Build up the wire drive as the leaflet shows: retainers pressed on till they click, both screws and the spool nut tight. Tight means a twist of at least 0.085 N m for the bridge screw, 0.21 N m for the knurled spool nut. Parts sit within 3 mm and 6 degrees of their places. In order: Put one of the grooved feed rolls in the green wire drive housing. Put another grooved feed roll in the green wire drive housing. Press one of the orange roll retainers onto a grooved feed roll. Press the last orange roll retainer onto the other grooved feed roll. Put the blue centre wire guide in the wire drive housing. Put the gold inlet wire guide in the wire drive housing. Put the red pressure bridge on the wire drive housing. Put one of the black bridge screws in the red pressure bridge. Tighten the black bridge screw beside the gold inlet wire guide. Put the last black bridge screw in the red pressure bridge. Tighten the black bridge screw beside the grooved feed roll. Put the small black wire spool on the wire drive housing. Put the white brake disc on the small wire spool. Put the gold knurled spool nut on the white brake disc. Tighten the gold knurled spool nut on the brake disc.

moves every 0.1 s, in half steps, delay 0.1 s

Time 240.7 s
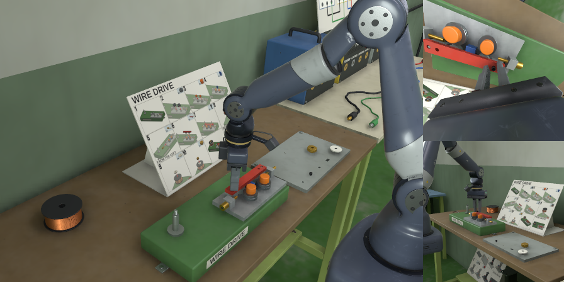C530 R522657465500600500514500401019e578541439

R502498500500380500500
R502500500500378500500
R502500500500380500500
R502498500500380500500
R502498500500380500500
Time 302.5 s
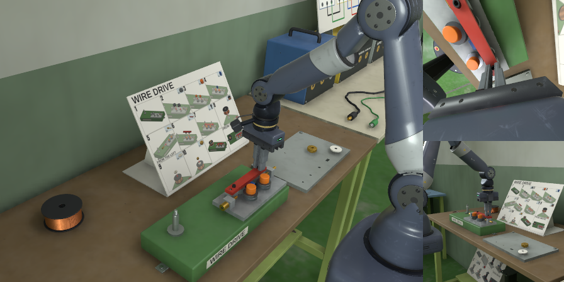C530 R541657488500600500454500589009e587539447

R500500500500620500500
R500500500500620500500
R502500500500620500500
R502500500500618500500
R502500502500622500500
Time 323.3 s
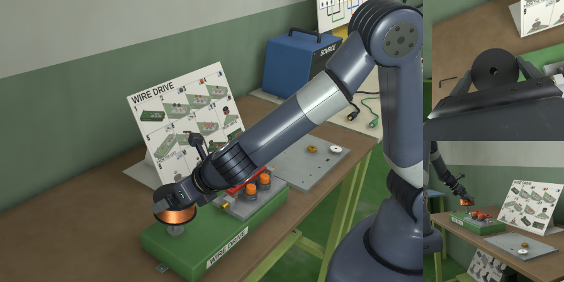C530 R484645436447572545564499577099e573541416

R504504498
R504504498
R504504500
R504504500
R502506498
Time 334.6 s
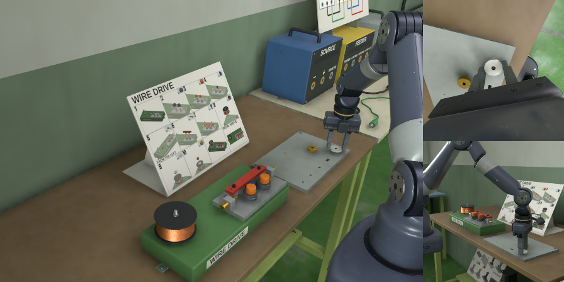C530 R615676549500600500598500482039e616559488

R496474496
R475464475500498500500
R449460454500496500500
R432460440500490500500
R427464435500482502500
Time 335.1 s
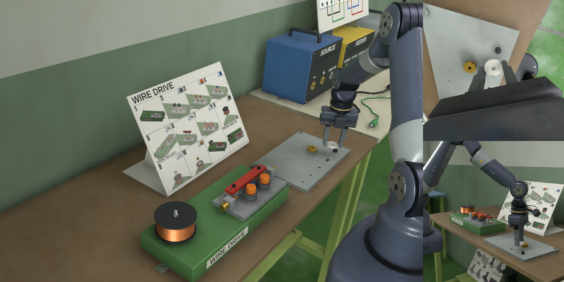C530 R606667541500600501599500486039e611551478

R425468433498480502500
R423472433498480500500
R419476430500478500500
R419478430500478502500
R419480430500480502500
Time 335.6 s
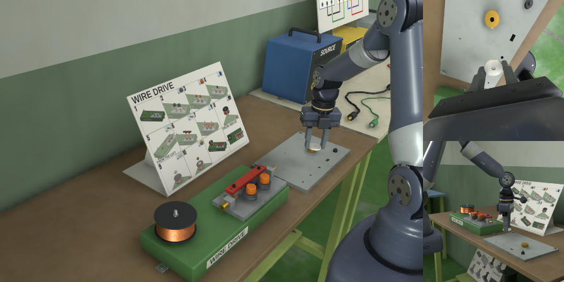C530 R585660522500600501600500506039e603542464

R421482433498480500500
R419482430498478500500
R421482431500478502500
R421482431500478502500
R423484431500480502500
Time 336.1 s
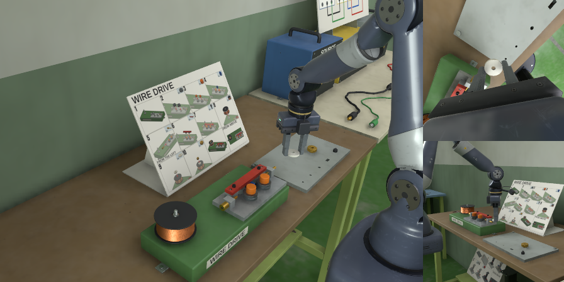C530 R564655503500600501597500526039e597538451

R423486431498480500500
R421488431498480500500
R421488431500480502500
R421488431500478502500
R421488433498478502500
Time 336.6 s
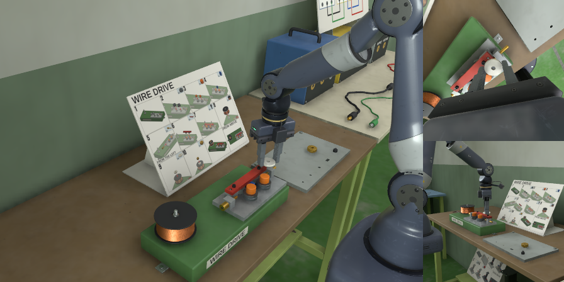C530 R543651484500600501590499544039e591537443

R419488432498478500500
R419490430500480500500
R420492428500480502500
R421492431498478502500
R421494433498478502500
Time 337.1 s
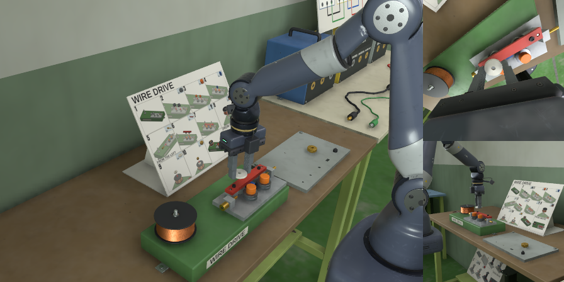C530 R521649465500600501579499561039e582538437

R419496430500480500500
R421496431500480500500
R421498431498478502500
R421500431498480502500
R421502433500488502500
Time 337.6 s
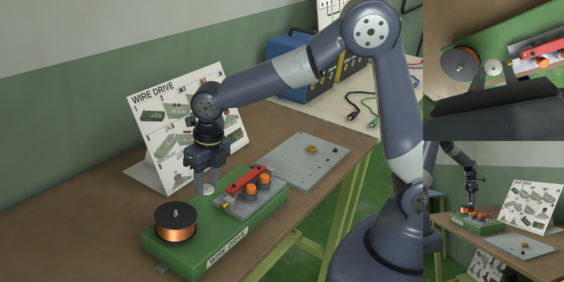C530 R499649445500600500566500575039e569544431

R427502437
R447506452
R469508470
R487506488
hold
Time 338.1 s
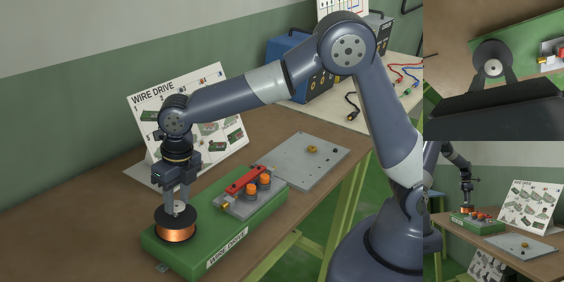C530 R486650434500600500565500576039e560550427

hold
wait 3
R504498502
R506498503
hold
hold
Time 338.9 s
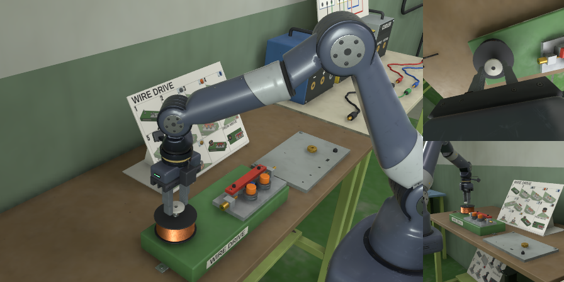C530 R487650434500600500565500576039e560550427

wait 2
R500500502500498498500
R500502502
hold
R502502500
R504504500
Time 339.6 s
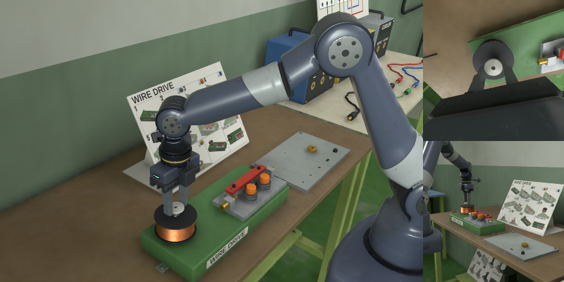C530 R486651434501600500564499577039e559550427

R504504500
R502504502
R502504502
R502502500
R504502500
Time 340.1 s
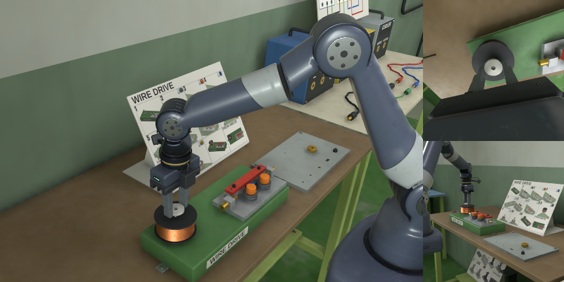C530 R486653434501600500564499577039e559551427

R504504500
R504504500
R502506500
R502508500
R502508502
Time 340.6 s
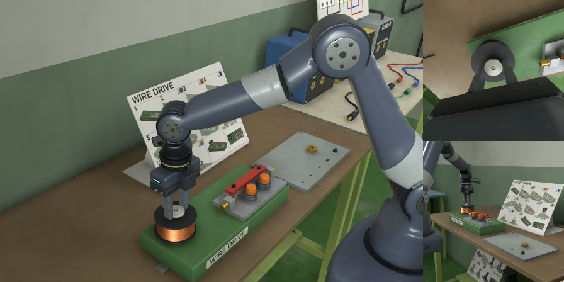C530 R486654434501600500564499577039e558551427

R504506502
hold
hold
R502500500500500500514
R502500500500500500510
